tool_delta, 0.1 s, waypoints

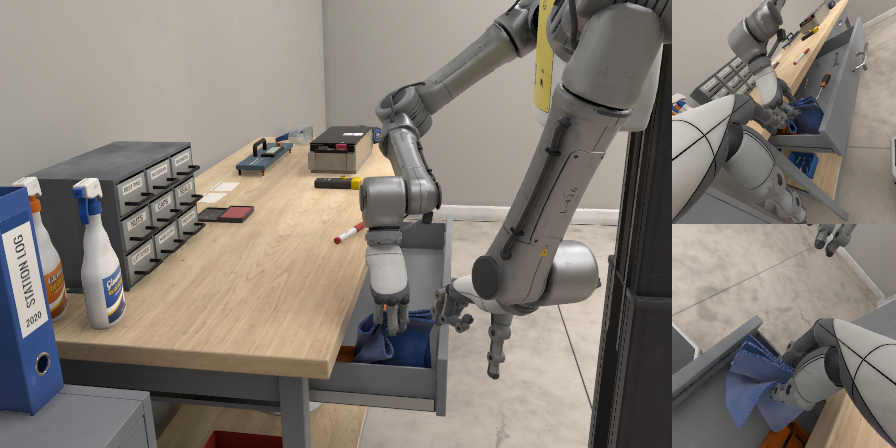R 92 546 1053, -1 96 28, 4 28 -96, 8, tips 16 37 135, 26 62 136, 7 62 135, -11 44 70. L 187 470 842, -13 97 22, 49 26 -83, 104, tips 9 10 133, 25 -111 135, 7 -112 135, -11 -44 71. Camera 688, -1 32 95, 100 3 0

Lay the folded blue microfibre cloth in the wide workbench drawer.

R501501499500500500492t500503499i500498500m500498499r500500499 L501500500501500500500t500500500i500499500m500500500r500500499
